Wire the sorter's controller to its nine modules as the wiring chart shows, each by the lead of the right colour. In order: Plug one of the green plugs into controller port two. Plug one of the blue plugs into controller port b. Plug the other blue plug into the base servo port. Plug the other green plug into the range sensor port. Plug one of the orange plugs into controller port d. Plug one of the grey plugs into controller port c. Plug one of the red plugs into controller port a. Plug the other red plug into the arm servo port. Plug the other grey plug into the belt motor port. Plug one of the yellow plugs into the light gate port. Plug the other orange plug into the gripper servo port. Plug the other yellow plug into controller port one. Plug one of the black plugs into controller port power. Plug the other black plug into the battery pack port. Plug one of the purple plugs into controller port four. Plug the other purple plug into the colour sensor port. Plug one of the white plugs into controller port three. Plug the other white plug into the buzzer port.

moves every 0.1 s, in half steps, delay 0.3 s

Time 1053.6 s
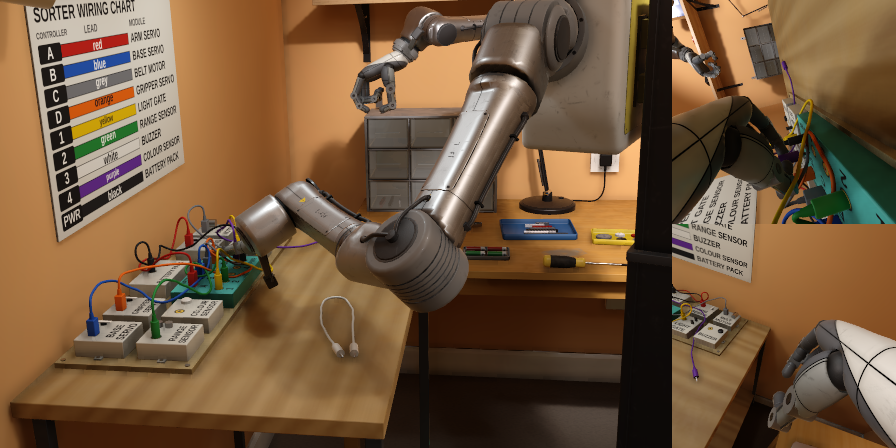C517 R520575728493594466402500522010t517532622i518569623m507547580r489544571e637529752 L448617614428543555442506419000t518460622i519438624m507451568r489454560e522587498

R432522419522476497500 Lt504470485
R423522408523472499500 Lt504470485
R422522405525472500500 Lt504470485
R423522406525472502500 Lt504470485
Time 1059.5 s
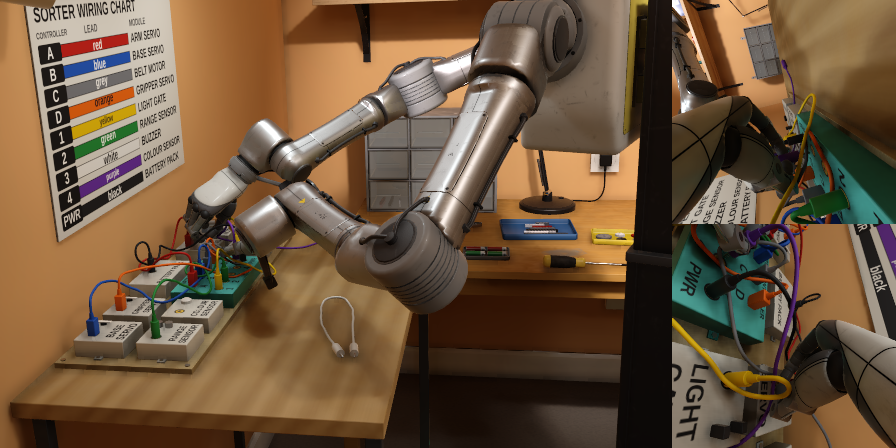C517 R429622647463587534432500427000t518542622i519560624m507546579r489544571e542557684 L448617613428543555442506419000t518460622i519438624m507451568r489454560e522587498

Rt502515493i503485492m500500498r500500498 Lt504470485
Rt503527486i505475483m500500496r500500497 Lt504470485
Rt505533480i508470476r500500497 Lt504470485
Rt505532480i507472477m500500497r500500497 Lt504470485
Rt504531481i506473479m500500497r500500497 Lt504470485
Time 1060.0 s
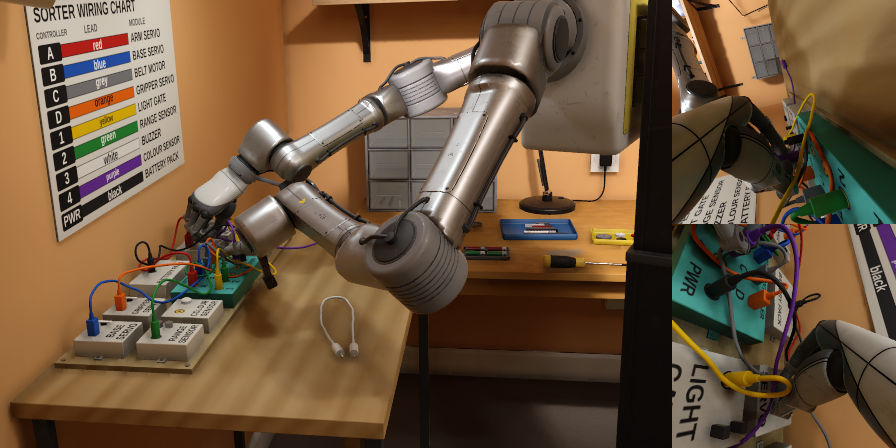C517 R429622647463587534432500427000t518544623i519558624m507547579r489544570e542557684 L448617613428543555442506419000t518460621i519438624m507451568r489454560e522587498

R505486504t504531482i506474480m500500497r500500497 Lt504470485
R505470510t504531482m500500497r500501497 Lt504470485
R505464523t504531482m500500497r500501497 Lt504470485
R506468533t504531482m500500497r500501497e500472527 Lt504470484
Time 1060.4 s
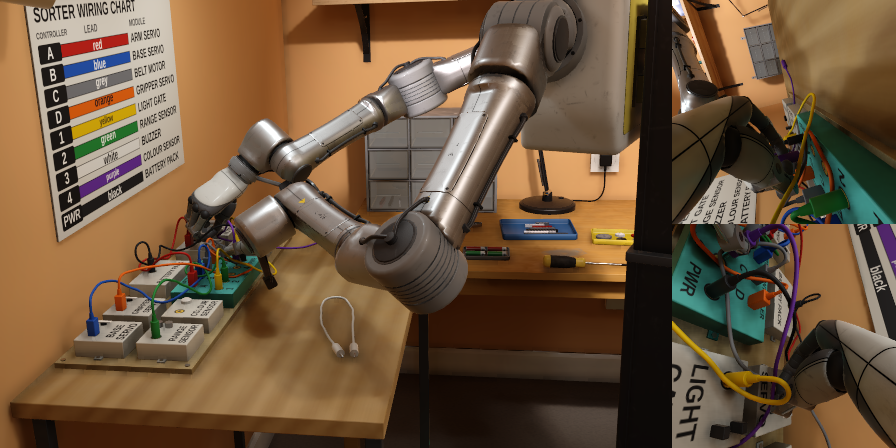C517 R429622647463587534432500427000t519546622i520555622m507547575r489544566e542557684 L448617613428543555442506419000t518460622i519438624m507451568r489454560e522587498

R505476542t504531482m500500497r500501497 Lt504470484
R505480542t504531482m500500497 Lt504470485
R505488531t504531482m500501497r500501498 Lt504470485
R503492516t504531482r500501499 Lt504470485
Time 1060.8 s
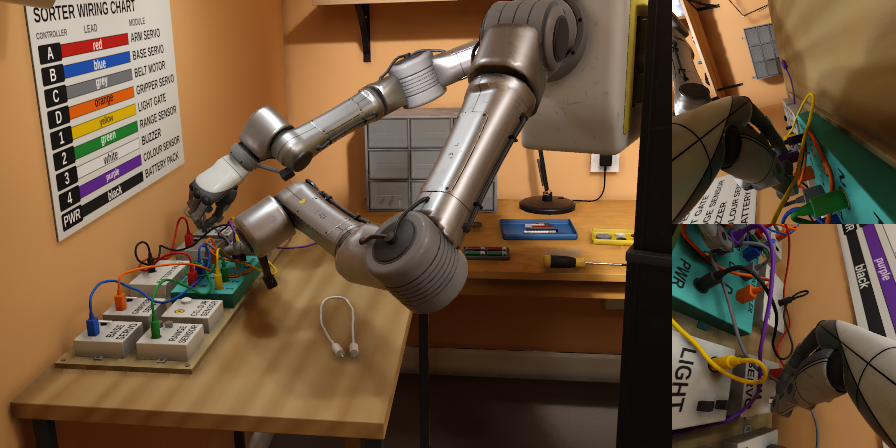C517 R430616652463586534432500427000t519545622i520555623m507547571r489545563e542553690 L448617613428543555442506419000t518459621i519438624m507451568r489454560e522587498

Rt504531482 Lt504470484
R504498501t504531482 Lt504470484
Rt504531482 Lt504470484
Rt504531482 Lt504470485
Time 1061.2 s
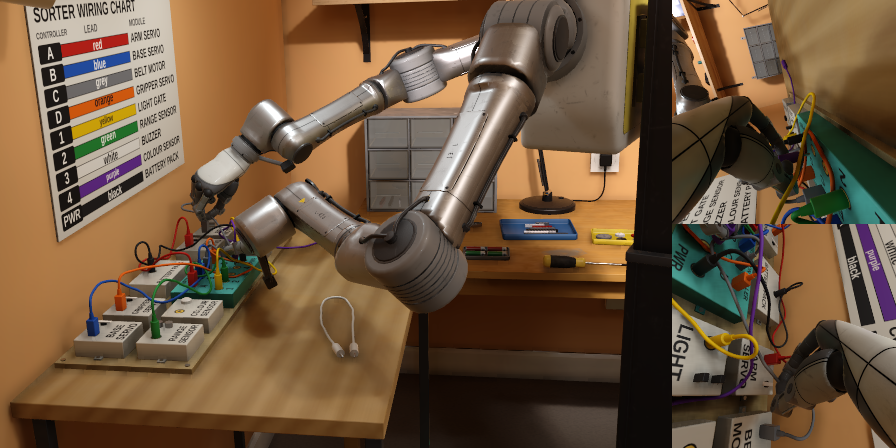C517 R430614657463587534432500427000t519545622i520555623m507548568r489546560e543550694 L448617614428543555442506419000t518460622i519438624m507451568r489454560e522587498

Rt504531482 Lt504470485
Rt504531482 Lt504470485
Rt504531482 Lt504470484
Rt504531482 Lt504470484
Rt504531482 Lt504470484
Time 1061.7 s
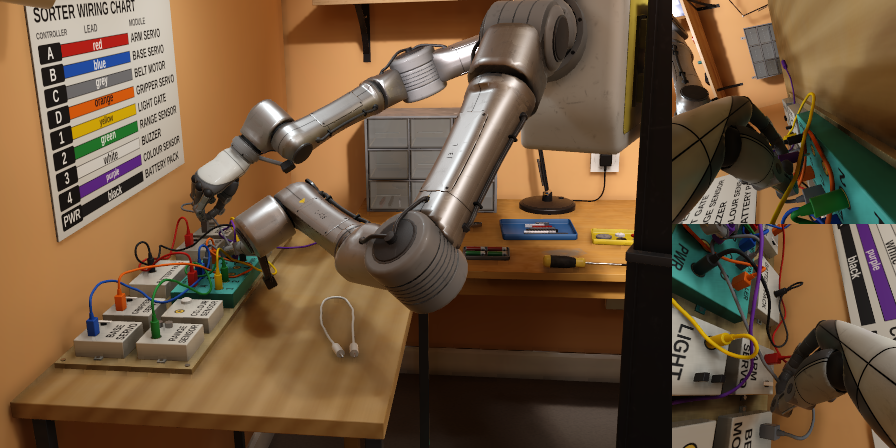C517 R430615657463587534432500427000t519545622i520555623m507548568r489546560e543550694 L448617613428543555442506419000t518459622i519438624m507451568r489454560e522587498

Rt504531482 Lt503470485
Rt504531482 Lt503470485
Rt504531482 Lt503470485
Rt504531482 Lt504470484
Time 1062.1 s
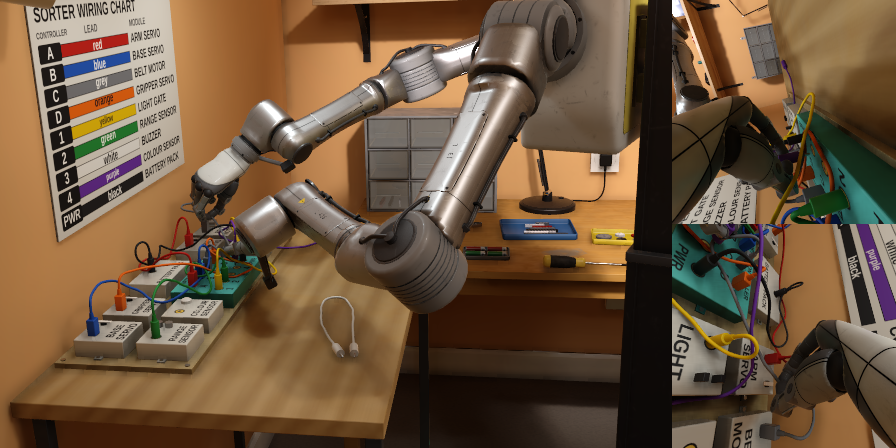C517 R430615657463587534432500427000t519545622i520555623m507548568r489546560e543550694 L448617613428543555442506419000t518459621i519438624m507451568r489454560e522587498

Rt504531482 Lt504470484
Rt504531482 Lt504470484
Rt504531482 Lt503470485
Rt504531482 Lt503470485
Rt504531482 Lt503470485
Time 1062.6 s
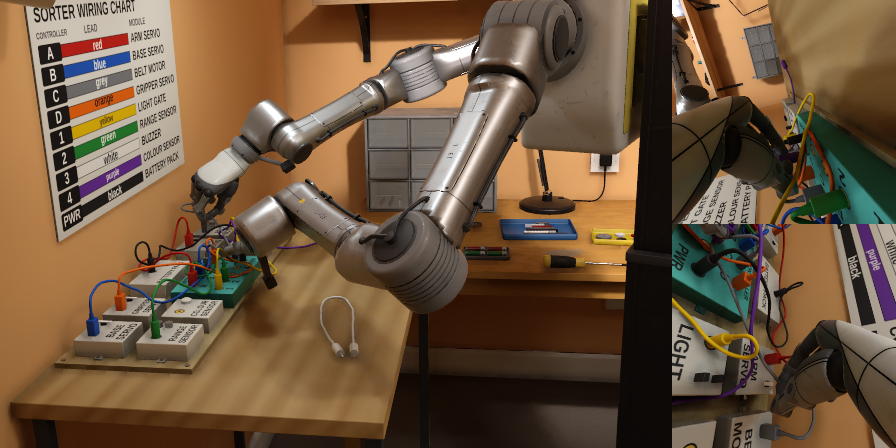C517 R430615657463587534432500427000t519545622i520555623m507548568r489546560e543550694 L448617613428543555442506419000t518459621i519438624m507451568r489454560e522587498

Rt504531482 Lt504470485
Rt504531482 Lt504470484
Rt504531482 Lt504470484
Rt504531482 Lt503470484
Rt504531482 Lt503470485
Rt504531482 Lt503470485
Rt504531482 Lt503470485
Rt504531482 Lt503470485
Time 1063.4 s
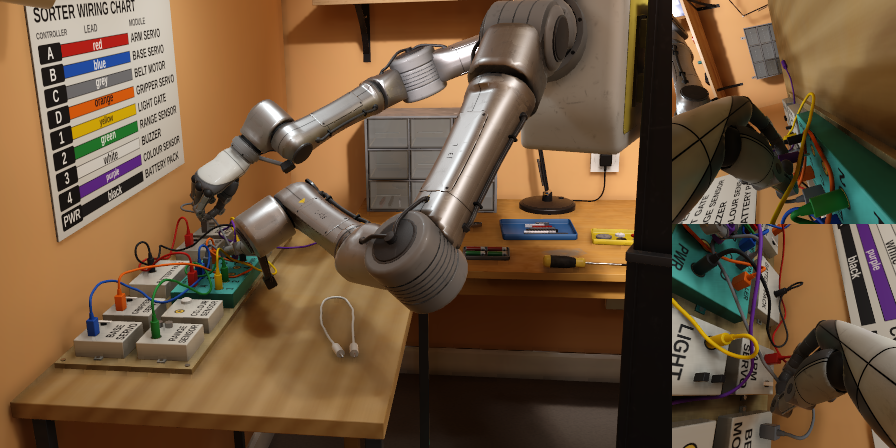C517 R430615657463587534432500427000t519545622i520555623m507548568r489546560e543550694 L448617613428543555442506419000t518459621i519438624m507451568r489454560e522587498

Rt504531482 Lt503470485
Rt504531482 Lt503470484
Rt504531482 Lt503470484
Rt504531482 Lt503470484
Rt504531482 Lt503470485
Rt504531482 Lt503470485
Rt504531482 Lt503470485
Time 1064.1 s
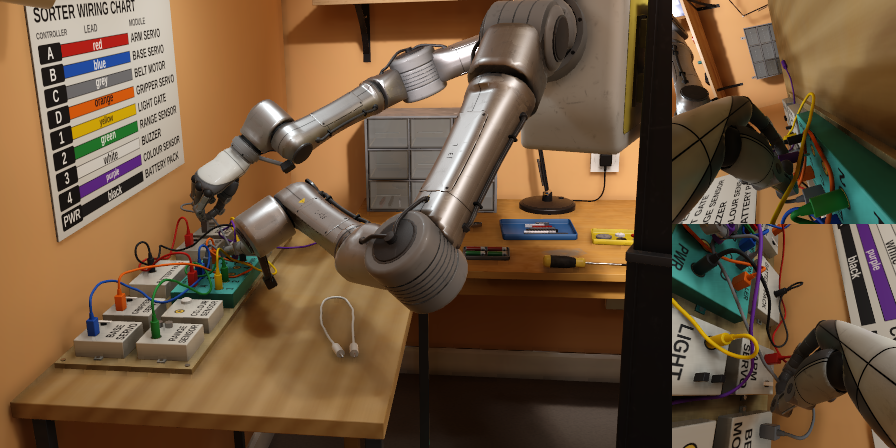C517 R430615657463587534432500427000t519545622i520555623m507548568r489546560e543550694 L448617613428543555442506419000t518459621i519438624m507451568r489454560e522587498

Rt504531482 Lt503470485
Rt504531482 Lt503470485
Rt504531482 Lt503470484
Rt504531482 Lt503470484
Rt504531482 Lt503470484
Rt504531482 L502492501t503470485
Rt504531482 L497480501t503470485e494502506
Rt504531482 L495468503t503470485
Rt504531482 L497464503t503470485
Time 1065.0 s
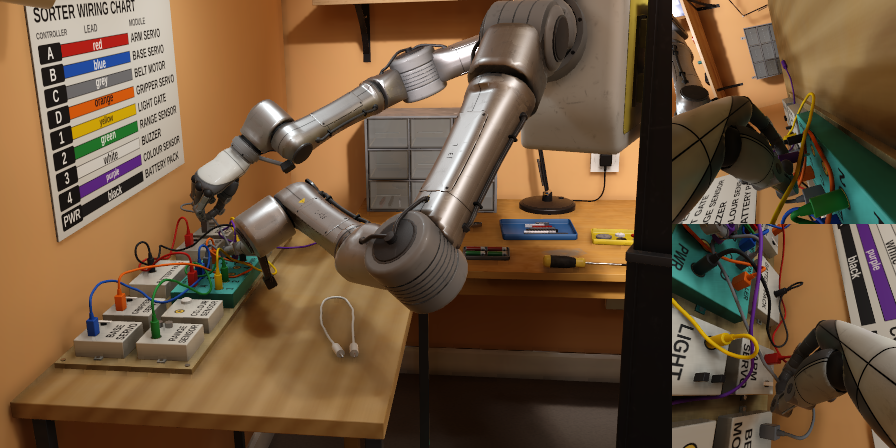C517 R430615657463587534432500427000t519545622i520555623m507548568r489546560e543550694 L448617613428543555442506419000t518459621i519438624m507451568r489454560e522587498

Rt504531482 L502464501t503470485
Rt504531482 L513470498t503470485
Rt504531482 L520478498t503470485
Rt504531482 Lt503470485
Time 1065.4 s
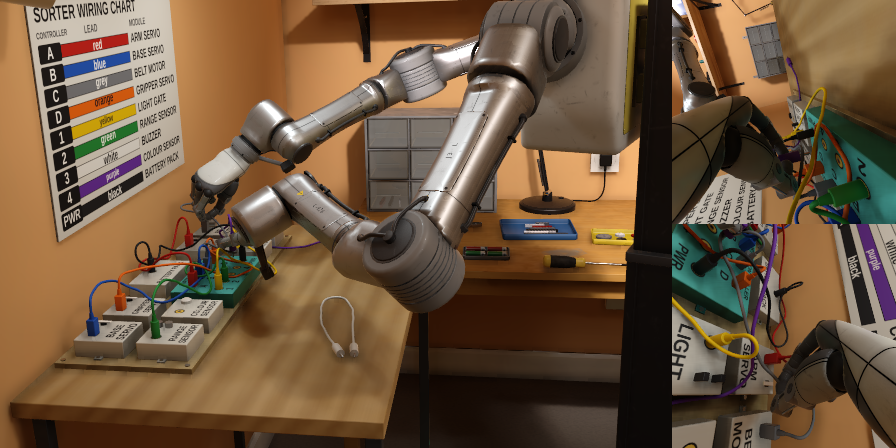C517 R430615658463587534432500427000t519545622i520555623m507548568r489546560e543550694 L447613614428543555442506419000t518459621i519438624m507451568r489454560e521586498

Rt504531482 Lt503470485
Rt504531482 L502498501t503470485
Rt504531482 Lt503470485
Rt504531482 Lt503470485
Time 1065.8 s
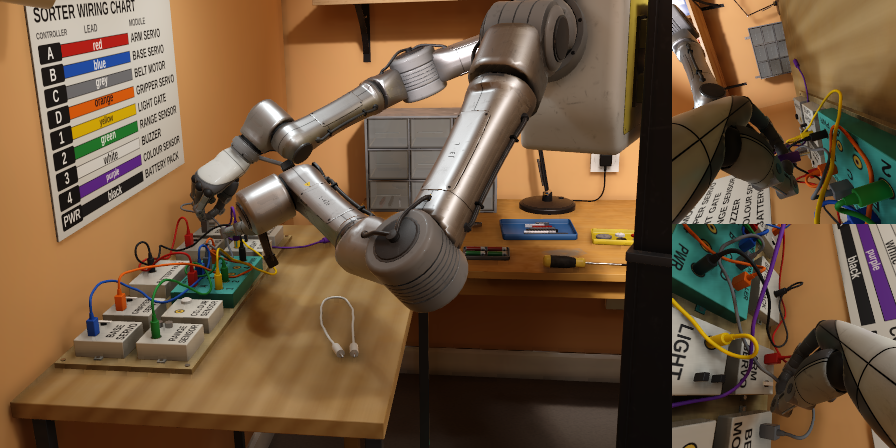C517 R430614657463587534432500427000t519545622i520555623m507548568r489546560e543550694 L449608613428543555442506419000t518459621i519438624m507451568r489454560e522586497

Rt504531482 Lt503470485
Rt504531482 L506496502t503470485
Rt504531482 L505496504t503470485
Rt504531482 Lt503470485
Rt504531482 Lt503470485
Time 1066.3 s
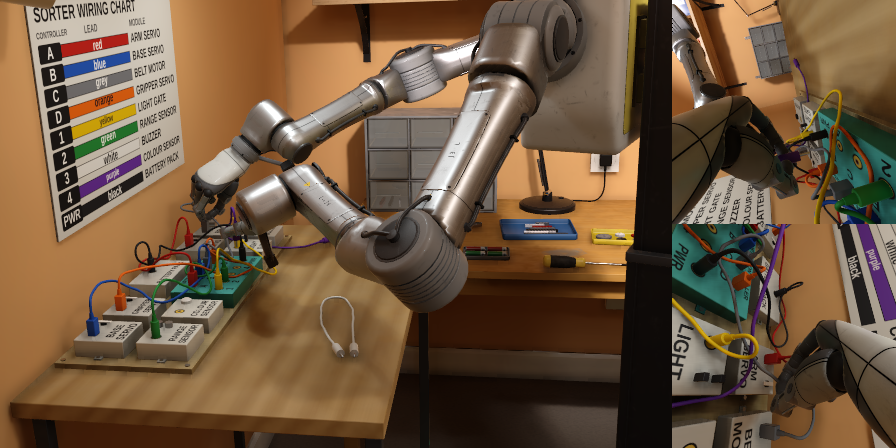C517 R430614657463587534432500427000t519545622i520555623m507548568r489546560e543550694 L449608613428543555442506419000t518459621i519438624m507451568r489454560e522586497

Rt504531482 Lt503470485
Rt504531482 Lt503470485
R505494504t504531482 L502506501t503470485
R506492508t504531482 L502518501501500498500t503470485
R505490510t504531482 L501526503t503470485
R505490510t504531482 L499528502501500498500t503470485
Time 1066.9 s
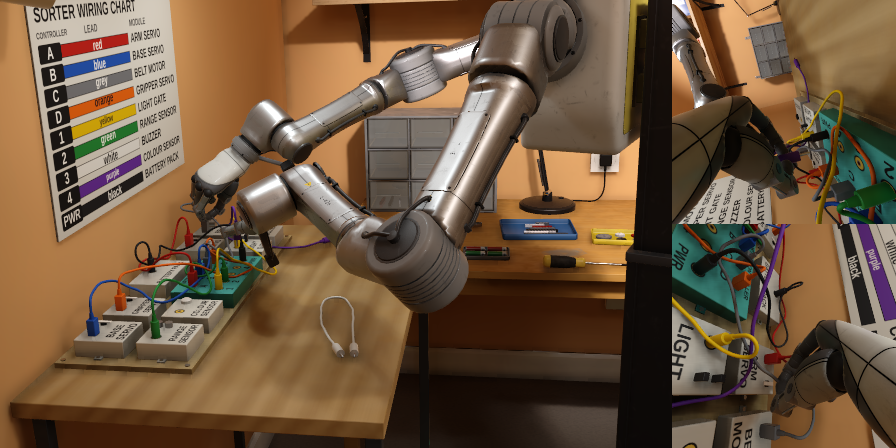C517 R430615657463587534432500427000t519545622i520555623m507548568r489546560e543550694 L449608614428543555442506419000t518459621i519438624m507451568r489454560e522586497

R503492509t504531482 L499528502t503470485
R504494508t504531482 L497524501t503470485
Rt504531482 L500516500t503470485
Rt504531482 L502504501t503470485
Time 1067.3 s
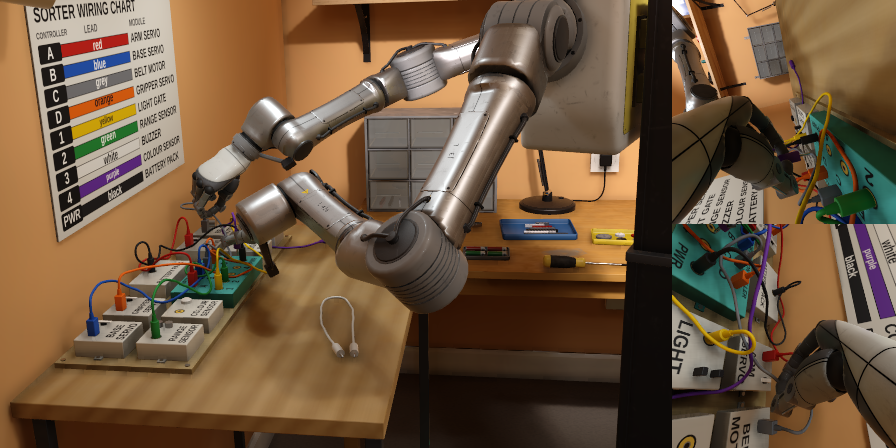C517 R430613659463587534432500427000t519545622i520555623m507548568r489546560e544549696 L449613614429544555442508419000t518459621i519438624m507451568r489454560e522586497

Rt504531482 Lt503470485
Rt504531482 Lt503470485
Rt504531482 Lt503470485
Rt504531482 L502498501499500497500t503470485
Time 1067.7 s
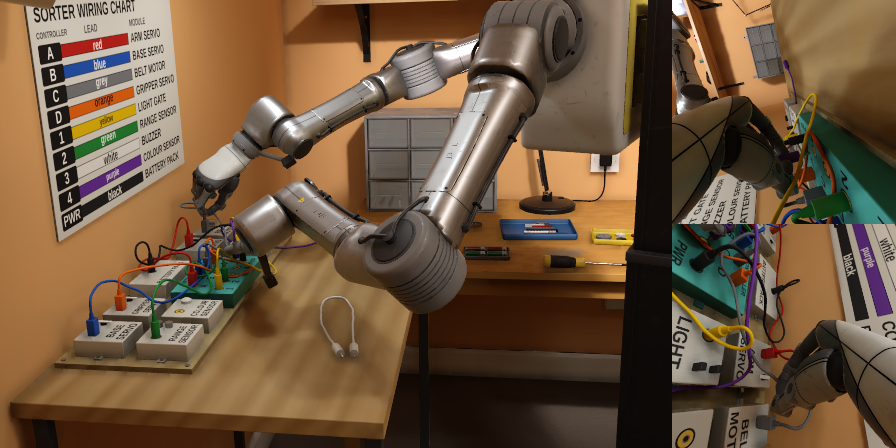C517 R430613660463587534432500427000t519545622i520555623m507548568r489546560e544549697 L448617614429544555442508419000t518459621i519438624m507451568r489454560e522587498

Rt504531482 L502500501497500497500t503470485
Rt504531482 L502502501497500497500t503470485
Rt504531482 L504504501t503470485
Rt504531482 L504506501t503470485
Rt504531482 L504508501t503470485
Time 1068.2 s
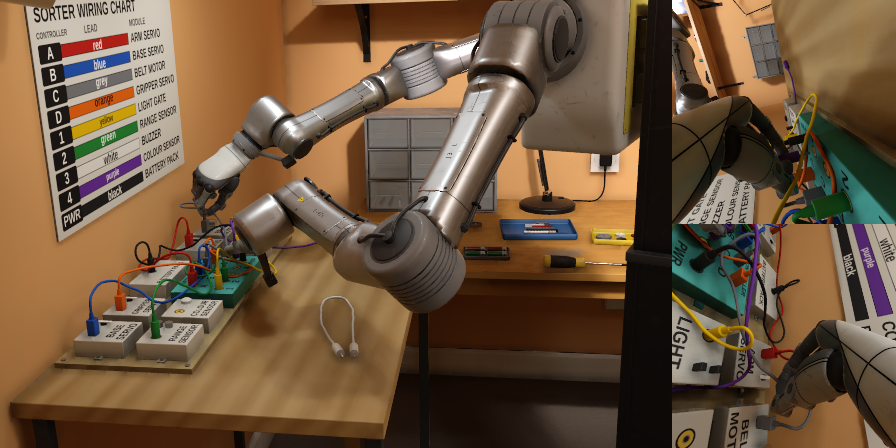C517 R430613660463587534432500427000t519545622i520555623m507548568r489546560e544549697 L448617614429545554442508419000t518459621i519438624m507451568r489454560e521587498

Rt504531482 Lt503470485
Rt504531482 Lt503470485
Rt504531482 L503500499t503470485
Rt504531482 Lt503470485
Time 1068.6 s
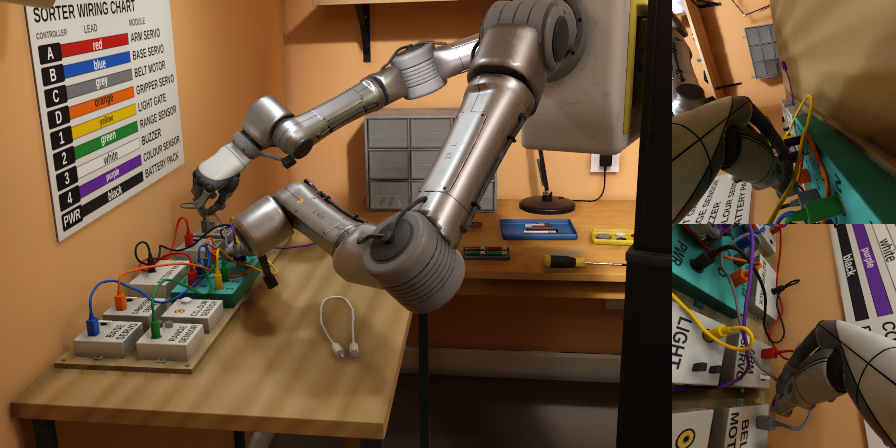C517 R430613660463587534432500427000t519545622i520555623m507548568r489546560e544549697 L448619614430546554442508419000t518459621i519438624m507451568r489454560e521587498

Rt504531482 Lt503470485
Rt504531482 Lt503470485
Rt504531482 L502502501t503470485
Rt504531482 L502508501t503470485
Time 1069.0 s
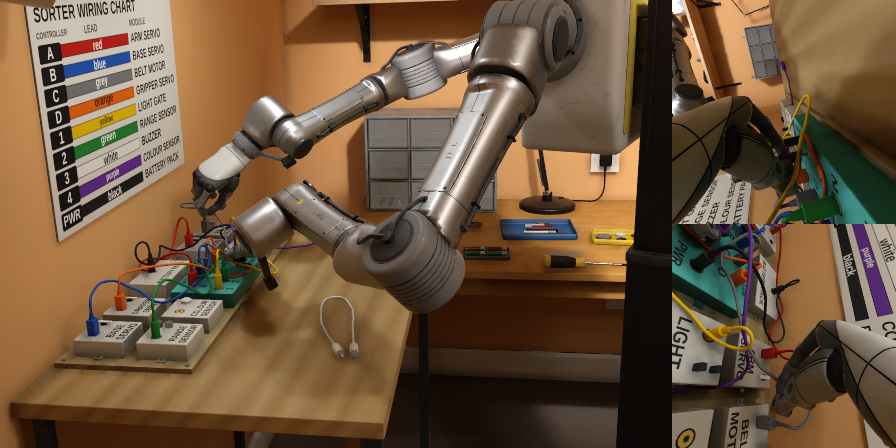C517 R430613660463587534432500427000t519545622i520555623m507548568r489546560e544549697 L448619614430546554442508419000t518459621i519438624m507451568r489454560e521587498

Rt504531482 L504514501t503470485
Rt504531482 L504522501t503470485
Rt504531482 L504522501t503470485
Rt504531482 L504526499t503470485
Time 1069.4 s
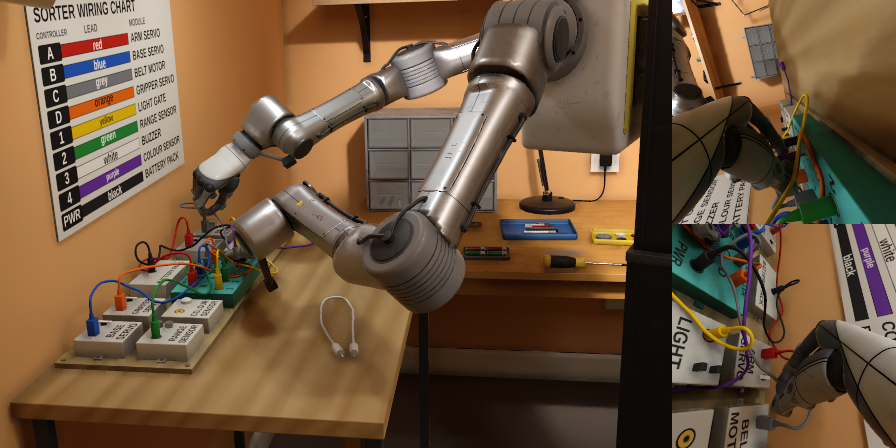C517 R430613660463587534432500427000t519545622i520555623m507548568r489546560e544549697 L448620614430546554442508419000t518459621i519438624m507451568r489454560e521587498

Rt504531482 Lt503470485e504510508
Rt504531482 L504518499t503470485
Rt504531482 Lt504470485
Rt504531482 Lt504470485
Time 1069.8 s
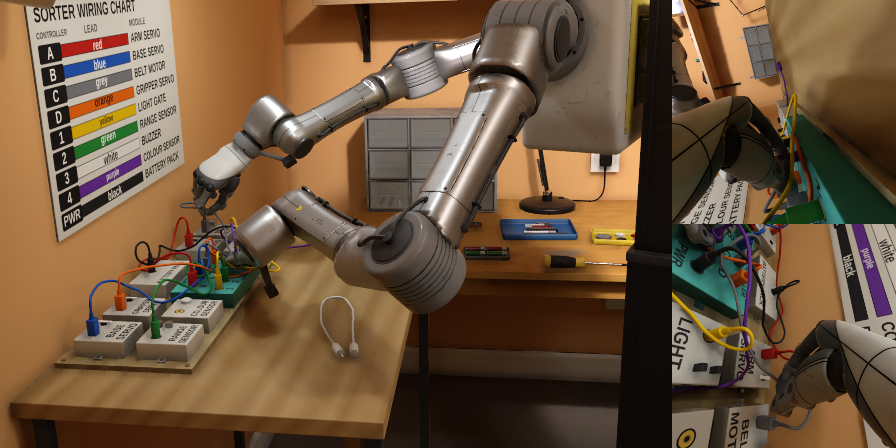C517 R431613660463587534432500427000t519545622i520555623m507548568r489546560e544549696 L448622614429545554442508419000t518459621i519438624m507451568r489454560e521587499

Rt504531482 Lt504470485
R499500483t504531482 Lt504470485
R498504460t504531482 Lt504470485
R498516442t504531482 Lt504470486
R497528438t504531482 Lt504470486
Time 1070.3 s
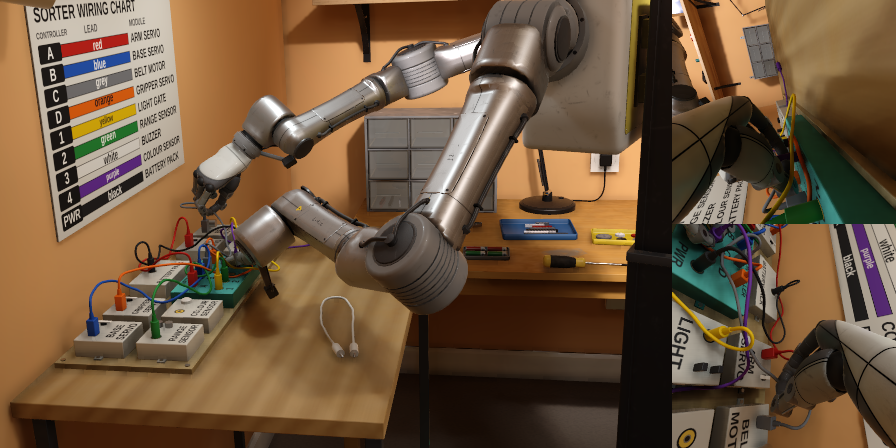C517 R431613660463587534432500427000t519545622i520555623m507548568r489546560e544549696 L448623614430546554442508419000t518459621i519438624m507451568r489454560e522588499

R499536458t504531482 Lt504470485
R500536481t504531482 Lt504470485
R501524498t504531482 Lt504471485
Rt504531482 Lt504471485
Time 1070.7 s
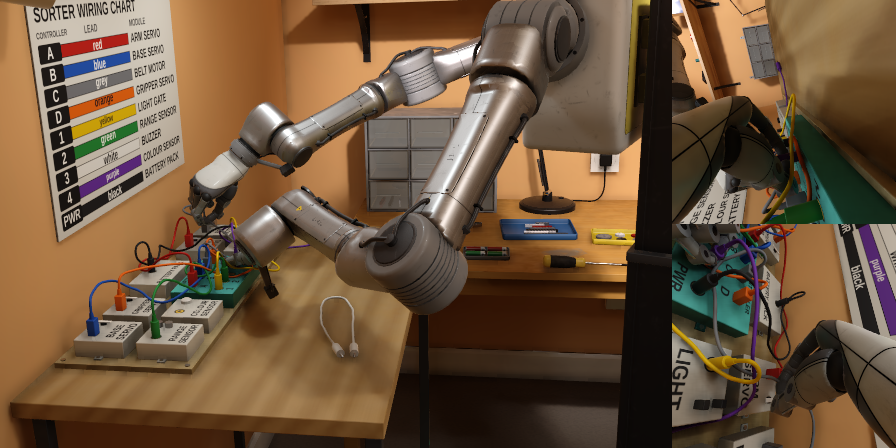C517 R430616650464587534432500427000t519545622i520555623m507548568r489546560e541552689 L448623614430546554443508419000t518459621i519438624m507451568r489454560e522588499

Rt504531482 Lt504471485
Rt504531482 Lt504471486
Rt504531481 Lt504471486
Rt504531481 Lt504471486
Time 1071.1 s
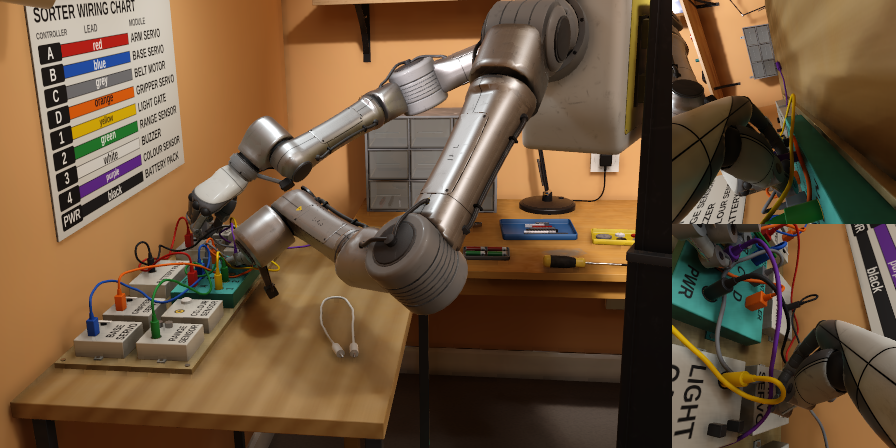C517 R429621647463587534432500427000t519545622i520555623m507548568r489546560e541556685 L448623614430546554443508419000t518459621i519438624m507451568r489454560e522588499

Rt504531481 Lt504471485
Rt504531481 Lt504471485
R500500500t504531481 Lt504471486
Rt504531481 Lt504471486
Rt504531481 Lt504471486
Rt504531481 Lt504471485
Rt504529483i506475481m500500501 Lt504471485
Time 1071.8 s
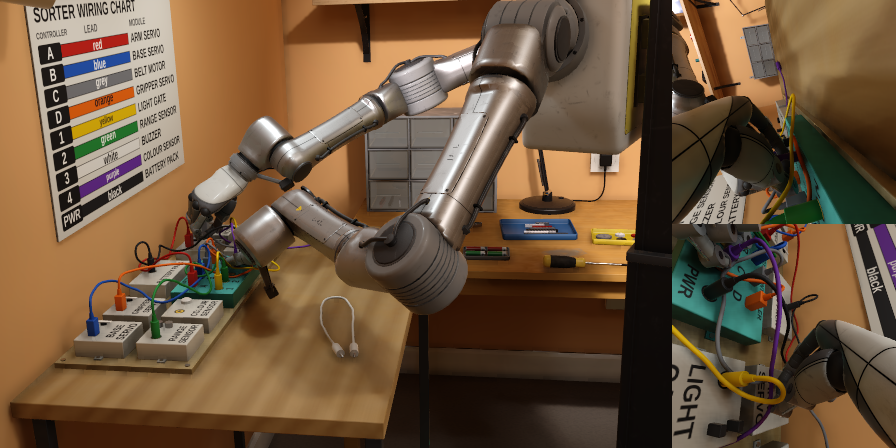C517 R429621647463587534432500427000t519545622i520555623m507548568r489546560e541556685 L448623614430546554442508419000t518459621i519438624m507451568r489454560e522588499

Rt501514492i502488491m500500503r500499504 Lt504471486
Rt498493499i499509499m500497507r500499507 Lt504471486
Rt497482500i497519501m499499510r500498510 Lt504471486
Rt497479501i496521502m500500507r500498507 Lt504471485
Rt497484501i497514501m500501506 Lt504471485
Rt499495500i499504500m500500503 Lt504471486
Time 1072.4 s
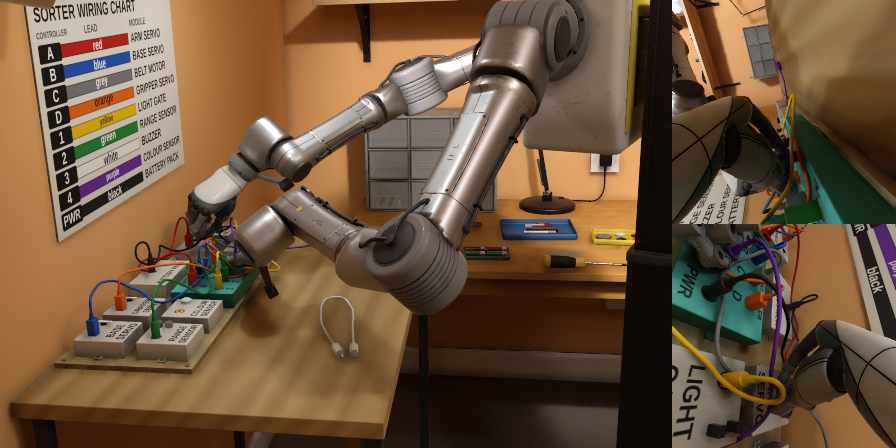C517 R429621647463587534432500427000t519545621i521556622m507547571r489545564e541556684 L448623614430546554442508419000t518459621i519438624m507451568r489454560e522588499

Ri500499500 Lt504471486
Rt500502500 Lt504471486
Lt504471485
R502490501 Lt504471485
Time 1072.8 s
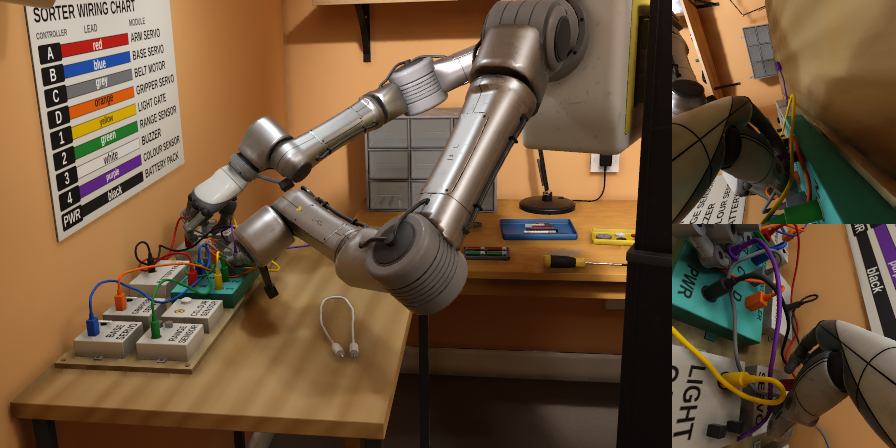C517 R429621647463587534432500427021t515524622i517577623m507547580r489543571e541556684 L448623614430546554442508419000t518459621i519438624m507451568r489454560e522588499

R504470501 Lt504471486
R508448496 Lt504471486
R517432487e496462530 Lt504471486
R524428478e496460530 Lt504471486
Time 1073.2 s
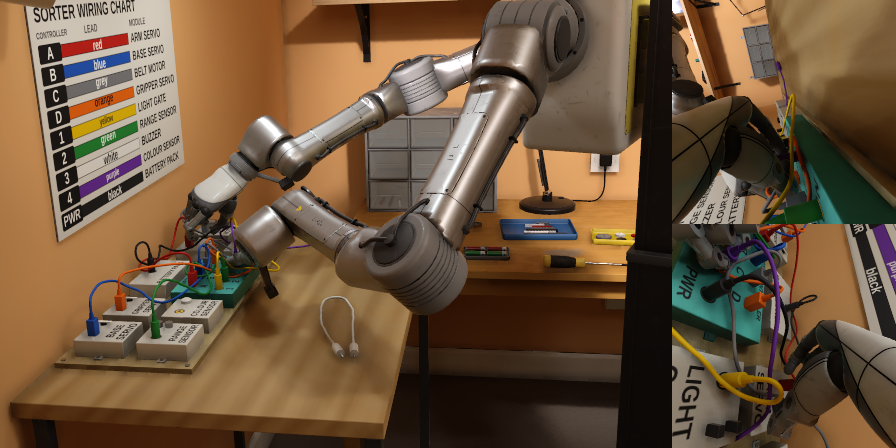C517 R429620647463587534432500427019t516526622i517575623m507547580r489543571e541556685 L448623614430546554442508419000t518459621i519438624m507451568r489454560e522588499

R526436477 Lt504471486
R523456480 Lt504471485
R512478489 Lt504471485
Lt504471485
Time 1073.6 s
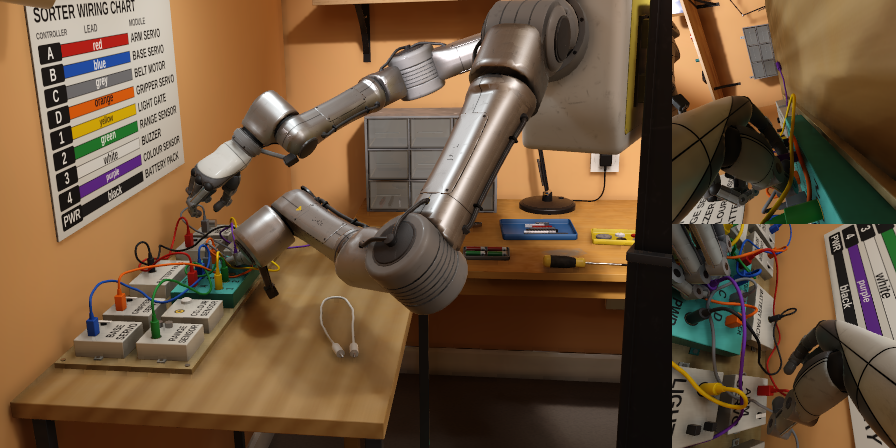C517 R433607644463586534432499427019t516526622i517575623m507547580r489543571e541549691 L448623614430546554442508419000t518459621i519438624m507451568r489454560e522588499

Lt504471486
Lt504471486
R502498501t500502500i500497500 Lt503472487i506528481
Rt501505500i501495500 Lt501484494i503517490m500501504r500501504
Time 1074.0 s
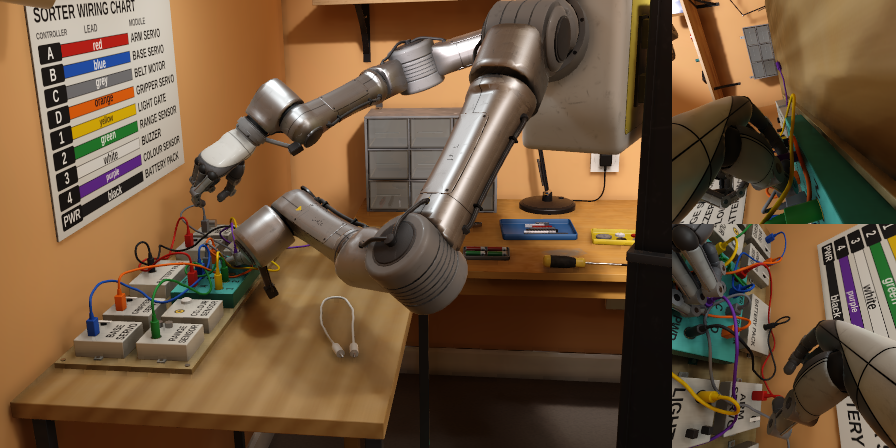C517 R435603642463586534432500427019t516526622i517575623m507547580r489543571e541547693 L448623614430546554443508419000t518459621i519438624m507451568r489454560e522588499

Lt499502500i500500498m500501509r500503507
R502500501t500502500i500498500 Lt498510501i498492500m500499509r500502507
Rt501509498i501491497m500500498r500500498 Lt498511501i496490500m500500507r500501506
Rt500501500i500499500m500501500r500500501 Lt498511501i497490501m500501505r500500505
Rm500500501r500500501 Li497492501
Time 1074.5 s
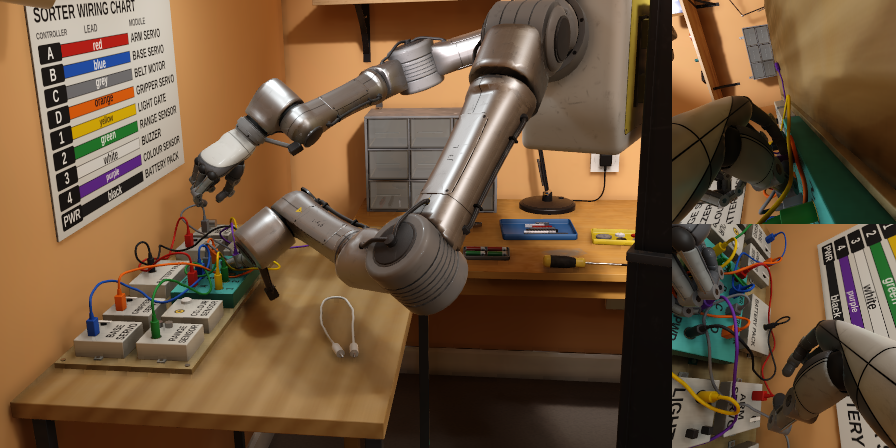C517 R435603642463587534432500427012t516530622i518571624m507547580r489543571e541546693 L448624614430547554443508419000t518461621i521437623m507453574r489456565e522588499

Lt499504500i497494501
R510496508498502499500 L506490500
R527490526496510494500 L518472491i498498501
R547482549490516491500 L526446483t500500501i499501500
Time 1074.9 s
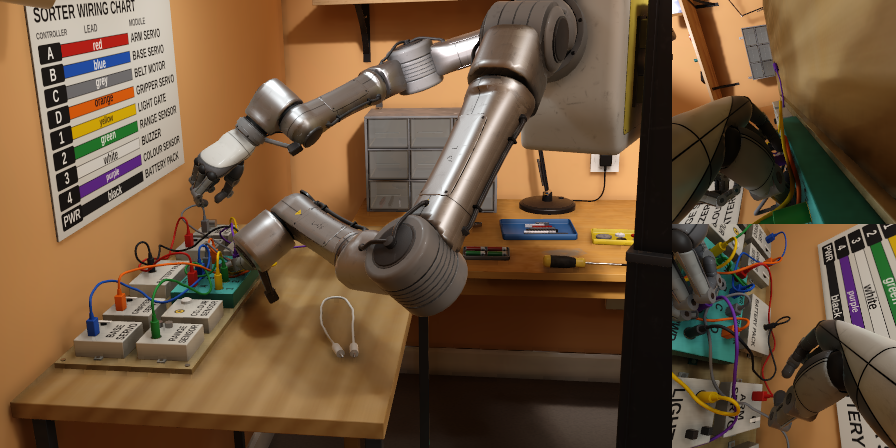C517 R435603642463587534432500427009t517532622i518569623m507547580r489543571e541546694 L448625614430547554442508419016t516472622i518427623m507453580r489456571e522588499

R566474570485524487500 L526414483t500499501i500504500
R577470580482528486500e545490582 L522390490t500498500
R582470585480528483500e552486584 L516378501t500498500i500503500
R581472587480528483500e559486582 L513386519497496497500t500498500
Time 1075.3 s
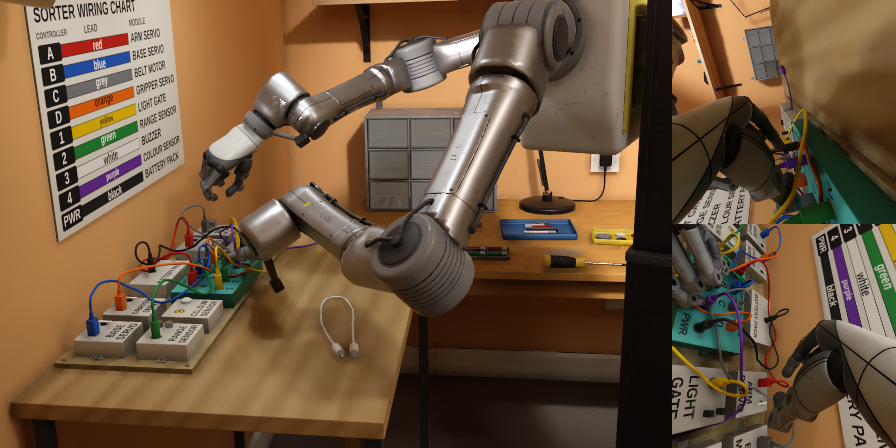C517 R441601649470590533426500432010t517532622i518569623m507547581r489543571e544546700 L451618611430547554443508419018t516473623i517425624m507453580r489456571e524587496

R581472587480530485500e565488578 L510408547492488487500t500498500
R583472588479530487500 L506434571485480476500
R582472590477530486500 L504460583480472466500
R582474590477530488500 L503480587479468462500e427534640
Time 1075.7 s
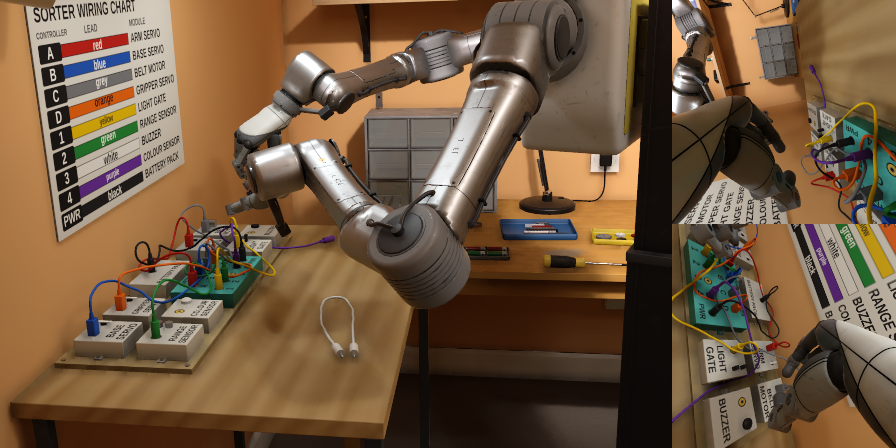C517 R458595665484596524414499449010t517532622i518569623m507547581r489543571e556544718 L454595613430549552444507417014t516471623i518428624m507453580r489456571e523583494

R583472588476530490500 L501492587481468460500e432522644
R585472587478530491500 L502496585484468459500e438508640
R585470587476530490500 L502496585485466457500e445496636
R585472587475528492500 L502498583487466456500e455488632
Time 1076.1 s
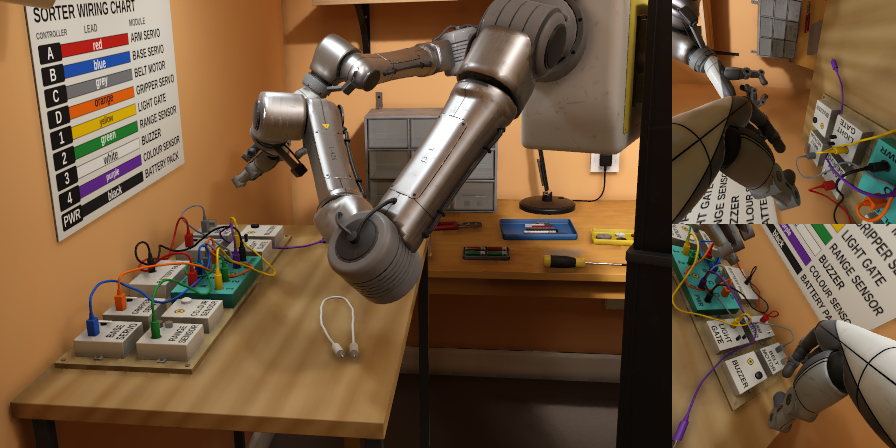C517 R474590683495599510405499468010t517532622i518569623m507547581r489543571e573543733 L455589629436571530463507407013t516470623i518429624m507453580r489456571e510591517

R587472589474528496500 L500498584491466455500e467484626
R587474587476530496500 L499500582496466454500e476484618
R587472587475530498500 L497500581498468455500e485482611
R584474584475528498500 L497502579500468454500
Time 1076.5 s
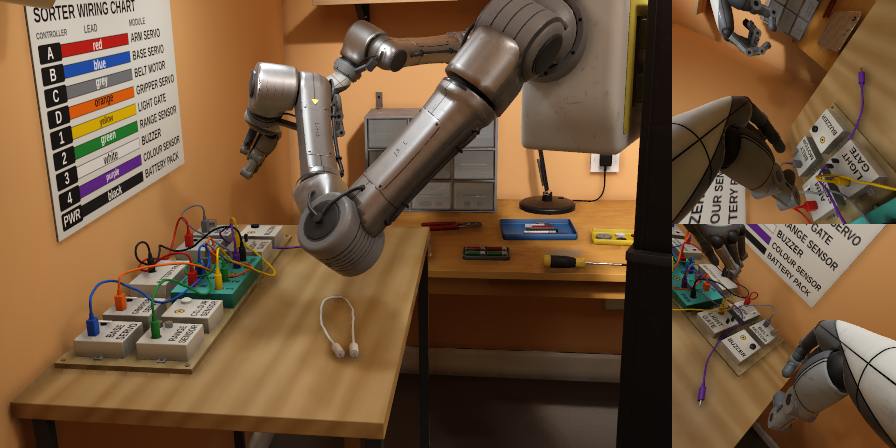C517 R491584700500600494401499488010t517532622i518569623m507547581r489543571e593540745 L455590645457590509488504401013t516470623i518429624m507453580r489456571e499591545

R581474581477526501500 L496502577504466455500
R572478570479524500500 L495504574508466456500
R559480557483520501500 L495506574510466457500
R542486539487514500500 L493506573514466458500
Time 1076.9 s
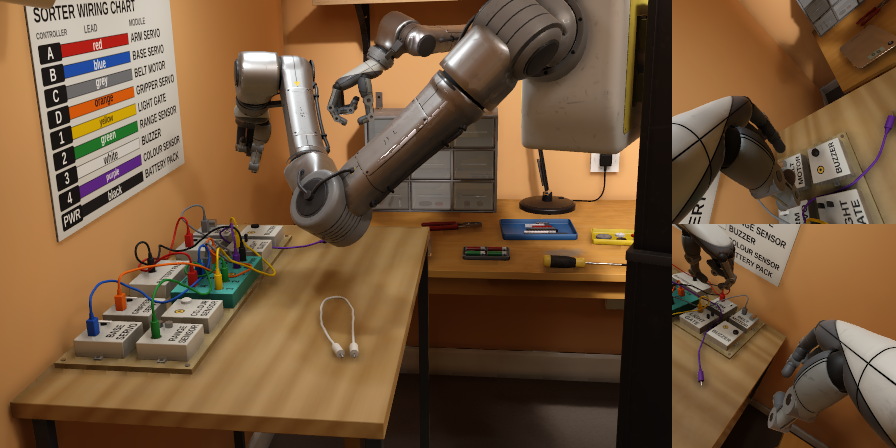C517 R509579717497597477400499509010t517532622i518569623m507547581r489543571e618535752 L456591662488599501513503401013t516470623i518429624m507453580r489456571e495588568

R524492518494508500500 L494508572517464459500e512488554
L495510568519464460500e507490538
Re494496500 L495510561521466463500e501490523
L497508554521470467500e498492512
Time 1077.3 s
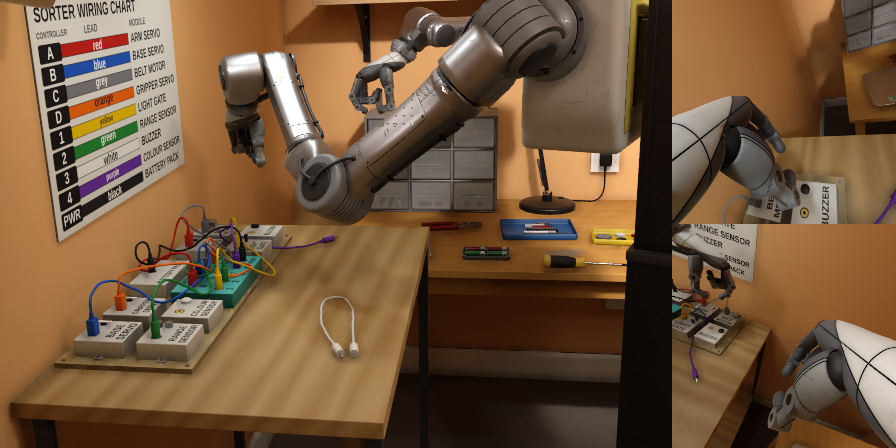C517 R519575728493594467402500521010t517532622i518569623m507547581r489543571e636529752 L456592678519598508537500407013t516470623i518429624m507453580r489456571e497584585

L498504544519474475500e495494503
L498504531516480484500e496498499
R501498498 L498502514511490493500e499500497
hold
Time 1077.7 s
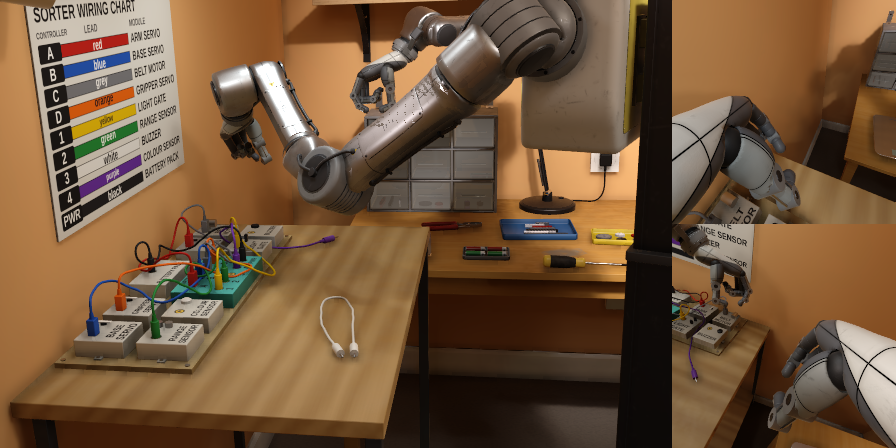C517 R519575728493594467402500522010t517532622i518569623m507547581r489543571e637527752 L456593692540588526557499418013t516470623i518429624m507453580r489456571e497582590

hold
hold
hold
L501498496500500500500
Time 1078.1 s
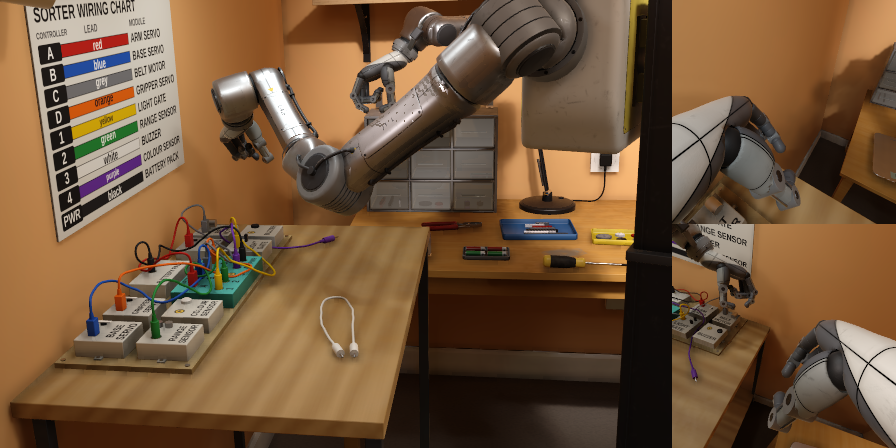C517 R519575728493594467402500522010t517532622i518569623m507547581r489543571e637527752 L456594696543584533562500421013t516470623i518429624m507453580r489456571e497582590

R502498494 L500500494
R501498492 L498500493
hold
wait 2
B498500500
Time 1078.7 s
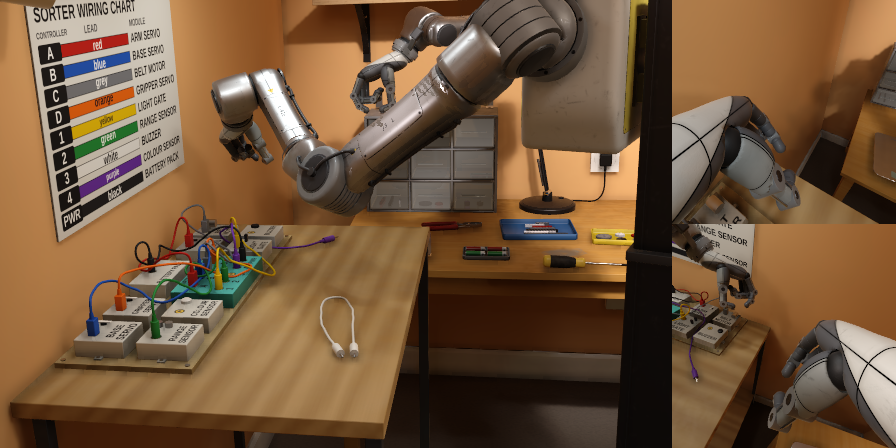C517 R520575728493594467402500522010t517532622i518569623m507547581r489543571e637527752 L456594695543584533562500421013t516470623i518429624m507453580r489456571e497582589

B490503500
B475507501
B460511501
B449514501
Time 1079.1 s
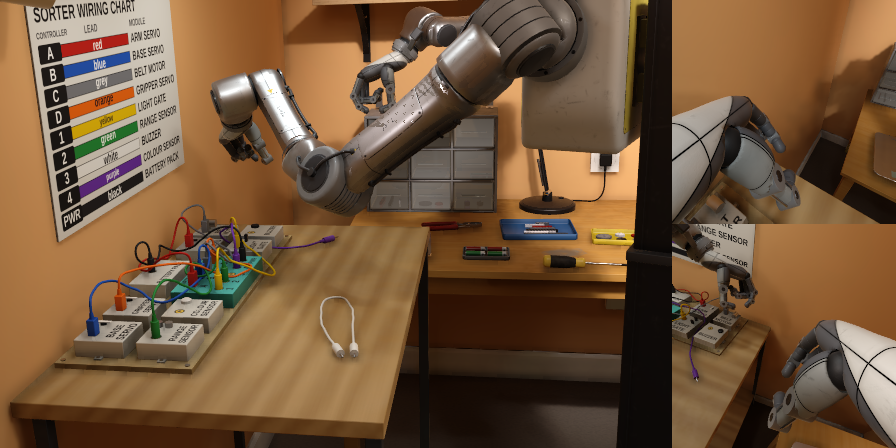C517 R520575727493594466402500522010t517532622i518569623m507547581r489543571e637527752 L456594695543584533562500421013t516470623i518429624m507453580r489456571e497582589

B444516501
B444515501
B450513501
L496504505 B460511501
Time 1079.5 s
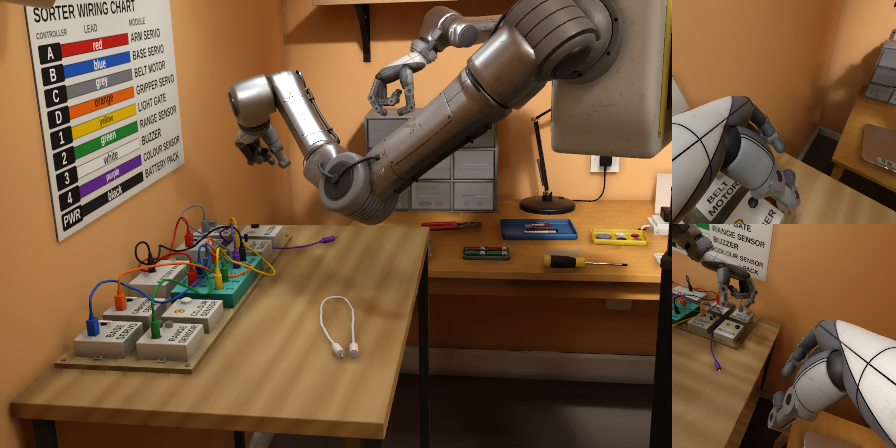C517 R529575716493594467402500521010t517532622i518569623m507547581r489543571e647527741 L466594684543584533562500422013t516470623i518429624m507453580r489456571e507582577

B474508501
hold
hold
hold
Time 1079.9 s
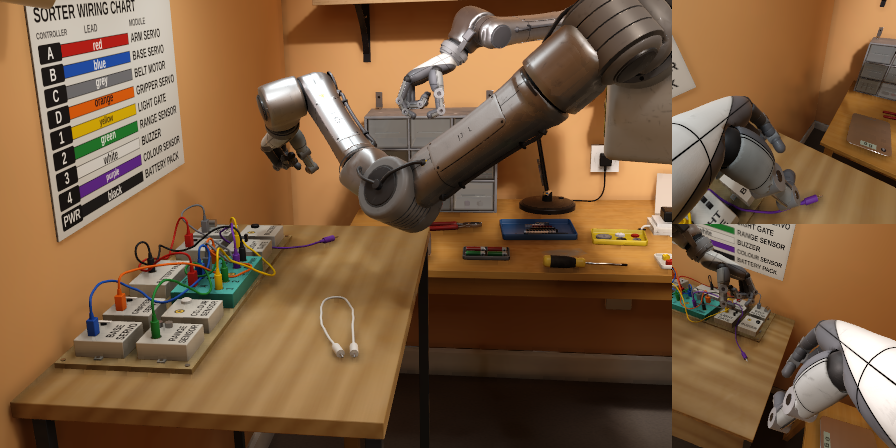C517 R545575699493594467402500521010t517532622i518569623m507547581r489543571e660528726 L481594666542584534562500422013t516470623i518429624m507453580r489456571e522582562

hold
hold
hold
hold
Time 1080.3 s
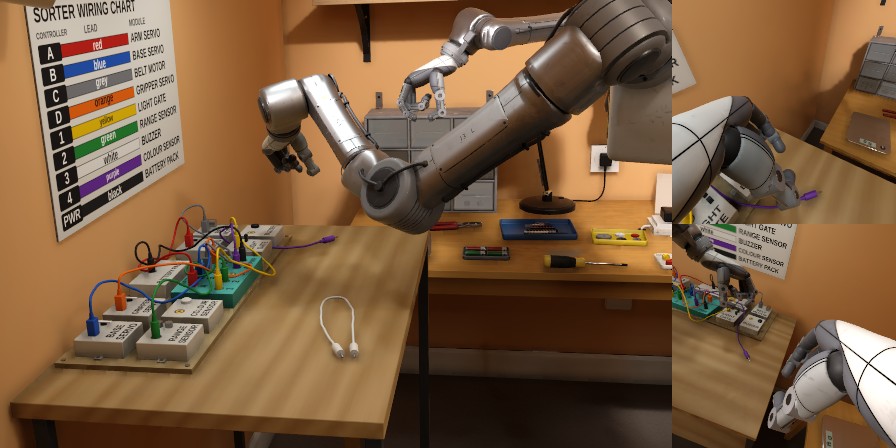C517 R544576699493594466402501521010t517532622i518569623m507547581r489543571e661528724 L481595666543584533562499422013t516470623i518429624m507453580r489456571e523582560

hold
hold
R501498498
hold
